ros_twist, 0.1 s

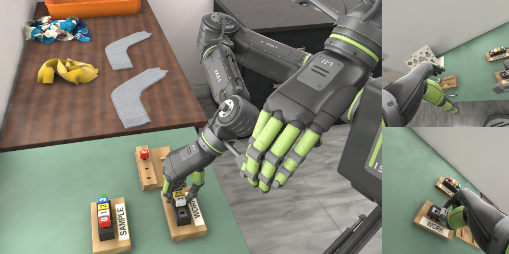R 437 -268 64, 4 -3 -100, 94 -34 5, 7, tips 15 33 124, 15 64 125, 7 45 63, -10 43 56, -22 42 51. L 425 -40 344, 0 0 -100, -100 0 0, 96, tips 15 12 123, 21 -106 124, 4 -106 125, -13 -107 122, -28 -104 102. Base. Camera 731 193 649, -46 -67 -59, -83 56 1

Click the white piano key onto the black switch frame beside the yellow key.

right_twist: {linear: {x: -0.002, y: 0.000, z: -0.023}, angular: {x: 0.00, y: 0.00, z: 0.00}}
right_gripper: {position: 0.000}
right_thumb: {thumb_x: 0.000, thumb_y: 0.000, thumb_z: 0.000}
right_index: {index_x: 0.000, index_y: 0.000, index_z: 0.000}
right_middle: {middle_x: 0.000, middle_y: 0.000, middle_z: 0.000}
right_ring: {ring_x: 0.000, ring_y: 0.000, ring_z: 0.000}
right_little: {little_x: 0.000, little_y: 0.000, little_z: 0.000}
left_twist: {linear: {x: -0.006, y: 0.003, z: 0.002}, angular: {x: 0.00, y: 0.00, z: 0.00}}
left_gripper: {position: 0.096}
left_thumb: {thumb_x: 0.000, thumb_y: 0.000, thumb_z: 0.000}
left_index: {index_x: 0.000, index_y: 0.000, index_z: 0.000}
left_middle: {middle_x: 0.000, middle_y: 0.000, middle_z: 0.000}
left_ring: {ring_x: 0.000, ring_y: 0.000, ring_z: 0.000}
left_little: {little_x: 0.000, little_y: 0.000, little_z: 0.000}
cmd_vel: {linear: {x: 0.000, y: 0.000}, angular: {z: 0.00}}
